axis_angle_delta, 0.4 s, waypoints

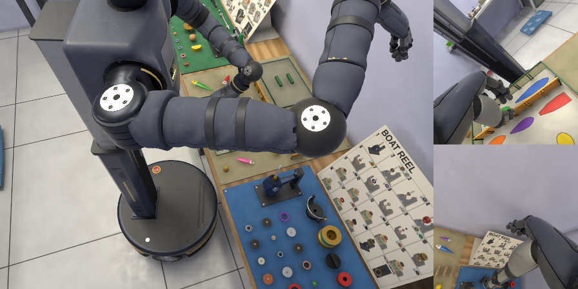R 592 -9 1304, 0 0 -100, 100 0 0, 96, tips 15 -12 123, 21 106 124, 4 106 125, -13 107 122, -28 104 102. L 254 170 839, -3 -6 -100, 97 25 -4, 15, tips 15 -32 125, 24 -62 126, 6 -62 126, -10 -40 66, -22 -40 59. Base. Camera 225 -563 1764, 2 53 -85, 100 1 3

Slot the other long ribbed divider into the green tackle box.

right position: 0.0 0.0 0.0
left position: 0.8 -0.1 13.0; rotation: 0.04 -0.08 1.00 3.4; gripper: 1.5; thumb: 0.0 0.0 0.0; index: 0.0 0.0 0.0; middle: 0.0 0.0 0.0; ring: 0.0 0.0 0.0; little: 0.0 0.0 0.0
base: 0.0 0.0 0.0
